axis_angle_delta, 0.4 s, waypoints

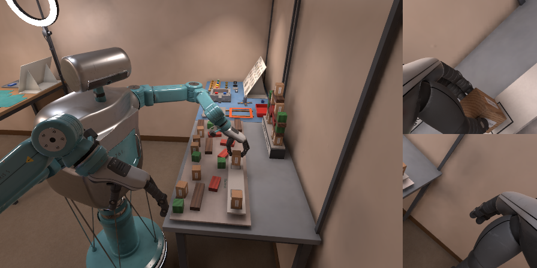R 453 -371 332, 0 0 -100, 98 20 0, 96, tips 15 -12 123, 21 106 124, 4 106 125. L 599 201 104, 0 0 -100, -99 -15 0, 35, tips 15 -22 124, 21 -72 125, 4 -72 125. Base. Camera 698 -674 729, -25 82 -51, 96 28 -3

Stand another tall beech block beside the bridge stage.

right position: 0.0 0.0 0.0
left position: 0.0 0.0 -1.6; rotation: 0.03 0.02 -1.00 0.6; gripper: 2.0; thumb: 0.1 -1.4 -0.3; index: 0.0 0.9 -0.2; middle: 0.0 0.4 -0.1
base: 0.0 0.0 0.0
